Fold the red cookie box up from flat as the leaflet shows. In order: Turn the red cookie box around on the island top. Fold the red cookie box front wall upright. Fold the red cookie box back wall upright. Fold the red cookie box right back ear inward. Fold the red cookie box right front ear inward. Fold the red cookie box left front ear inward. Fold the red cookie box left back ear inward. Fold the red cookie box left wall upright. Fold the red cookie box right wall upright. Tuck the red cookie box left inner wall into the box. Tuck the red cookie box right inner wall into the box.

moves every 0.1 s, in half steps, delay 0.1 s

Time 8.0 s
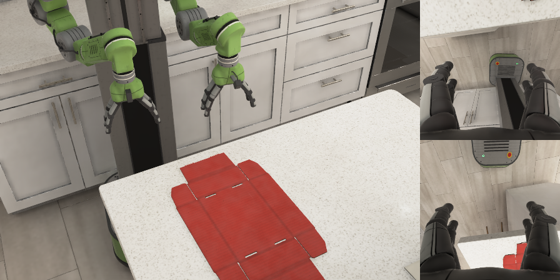C539 R438710529500600500596500529126t518426647i518574647m482574647r482426647e392674584 L510710547500600500404500471126t518574647i518426647m482426647r482574647e483674614

R499498502 L499498502
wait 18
R499494502 L499494502
R499480502e500482500 L499480502e500482500
R498464503e500466500 L498464503e500466500
R498454503e500460500 L498454503e500460500
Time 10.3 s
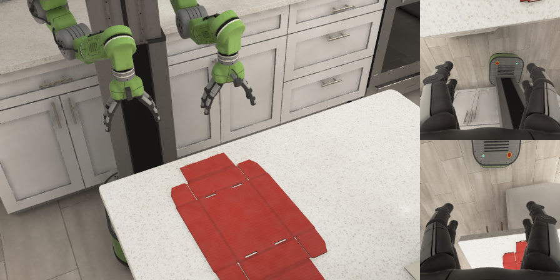C539 R439707529500600500596500529126t518426647i518574647m482574647r482426647e392672584 L510707547500600500404500471126t518574647i518426647m482426647r482574647e483672614

R498458503e500460500 L499456502e501460498
R499468502e500464500 L499466502e500464500
R499484502e500480500 L499484502e499480502
hold
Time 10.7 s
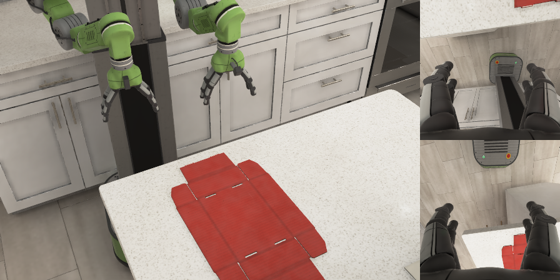C539 R438699529500600500596500529126t518426647i518574647m482574647r482426647e392663584 L510699548500600500404500471126t518574647i518426647m482426647r482574647e483664614

hold
hold
hold
B502501501
B508502502
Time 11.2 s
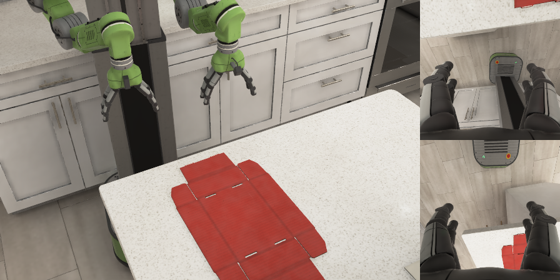C539 R438699529500600500596500529126t518426647i518574647m482574647r482426647e392663584 L510699547500600500404500471126t518574647i518426647m482426647r482574647e482663614

B518505505
B528508509
B537511511
B545514513
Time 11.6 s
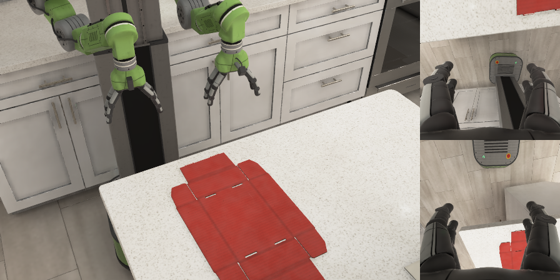C539 R441698526500600499595500530126t518426647i518574647m482574647r482426647e396663578 L513698545500600500405500470126t518574647i518426647m482426647r482574647e487663609

B550516515
R504500498 B553516516
B555517516
B555517516
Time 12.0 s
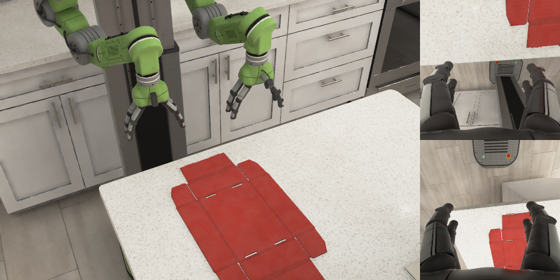C539 R458699508500600500594500534126t518426647i518574647m482574647r482426647e411663558 L529699530500600500406500466126t518574647i518426647m482426647r482574647e500663593

B552516516
B548514515
B543513513
B535511511
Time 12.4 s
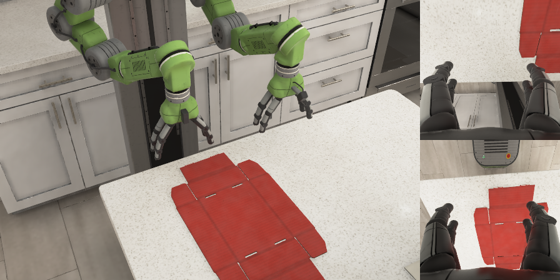C539 R480699488500600500592500539126t518426647i518574647m482574647r482426647e428663538 L550699513500600500408500461126t518574647i518426647m482426647r482574647e515663577

B526508508
B517504505
hold
hold
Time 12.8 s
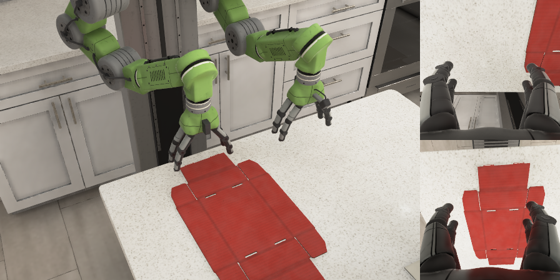C539 R491699478500600500591500541126t518426647i518574647m482574647r482426647e437663528 L560699506500600500409500458126t518574647i518426647m482426647r482574647e523663569

L494496503
hold
hold
hold
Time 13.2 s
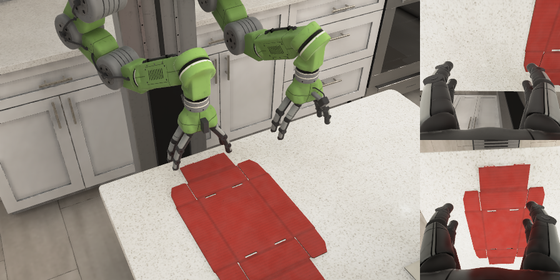C539 R490698479500600500591500542126t518426647i518574647m482574647r482426647e437663527 L559698507500600500409500458126t518574647i518426647m482426647r482574647e523663569

hold
hold
hold
hold
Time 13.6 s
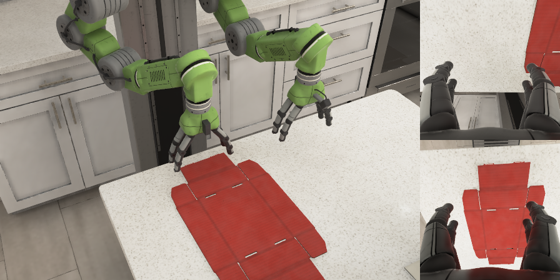C539 R491699478500600500591500541126t518426647i518574647m482574647r482426647e437663527 L560699506500600500409500458126t518574647i518426647m482426647r482574647e523663568

E492508
E470528
E444552
E431564
